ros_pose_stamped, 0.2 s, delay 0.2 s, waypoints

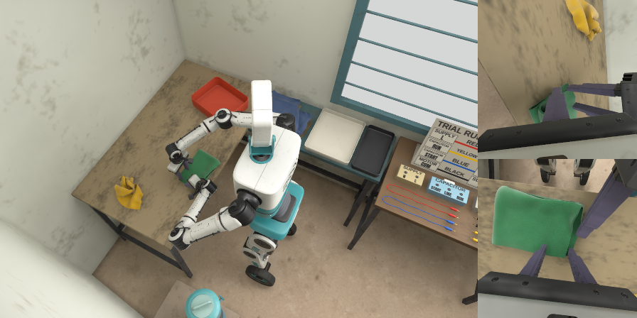R 527 25 844, 0 -7 -100, 5 100 -7, 56. L 471 79 841, 69 -15 -71, 69 -15 71, 0. Base. Camera -243 742 2596, 26 -45 -85, -90 -43 -4
right_pose: {position: {x: 0.5274, y: 0.0250, z: 0.8437}, orientation: {x: 0.027, y: 0.999, z: -0.033, w: 0.001}}
right_gripper: {position: 0.0563}
left_pose: {position: {x: 0.4708, y: 0.0788, z: 0.8412}, orientation: {x: 0.720, y: 0.579, z: 0.242, w: 0.297}}
left_gripper: {position: 0.0000}
base: {forward: 0.0000, left: 0.0000, turn_left: 0.000}

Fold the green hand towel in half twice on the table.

right_pose: {position: {x: 0.5238, y: 0.0277, z: 0.8257}, orientation: {x: 0.062, y: 0.998, z: -0.033, w: -0.001}}
left_pose: {position: {x: 0.4797, y: 0.0742, z: 0.8212}, orientation: {x: 0.720, y: 0.579, z: 0.241, w: 0.297}}
base: {forward: 0.0000, left: 0.0000, turn_left: -0.001}
